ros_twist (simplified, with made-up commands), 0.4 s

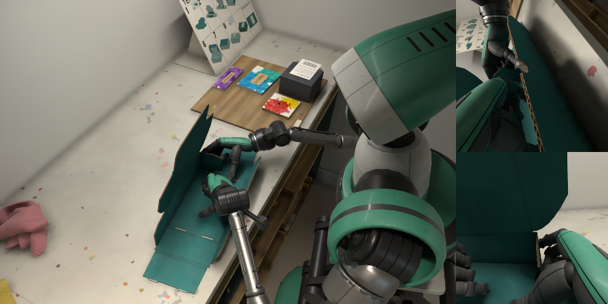R 483 -104 24, 35 72 -60, 93 -20 30, 72, tips 26 -13 123, 15 104 124, 6 44 74, -10 40 66, -21 39 59. L 457 9 14, 53 -3 -85, 1 100 -3, 45, tips 9 -7 124, 15 -89 124, 6 -44 74, -9 -40 66, -21 -39 60. Base. Camera 229 690 906, 18 -69 -70, -96 -28 2

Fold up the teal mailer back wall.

right_twist: {linear: {x: 0.000, y: -0.001, z: -0.013}, angular: {x: -0.05, y: -0.18, z: 0.01}}
right_gripper: {position: 0.069}
right_thumb: {thumb_x: -0.008, thumb_y: -0.002, thumb_z: -0.002}
right_index: {index_x: 0.000, index_y: 0.000, index_z: 0.000}
right_middle: {middle_x: 0.000, middle_y: 0.000, middle_z: 0.000}
right_ring: {ring_x: 0.000, ring_y: 0.000, ring_z: 0.000}
right_little: {little_x: 0.000, little_y: 0.000, little_z: 0.000}
left_twist: {linear: {x: 0.000, y: 0.000, z: 0.000}, angular: {x: 0.00, y: 0.00, z: 0.00}}
left_gripper: {position: 0.043}
left_thumb: {thumb_x: -0.002, thumb_y: 0.000, thumb_z: 0.000}
left_index: {index_x: 0.000, index_y: 0.000, index_z: 0.000}
left_middle: {middle_x: 0.000, middle_y: 0.000, middle_z: 0.000}
left_ring: {ring_x: 0.000, ring_y: 0.000, ring_z: 0.000}
left_little: {little_x: 0.000, little_y: 0.000, little_z: 0.000}
cmd_vel: {linear: {x: 0.000, y: 0.000}, angular: {z: 0.000}}
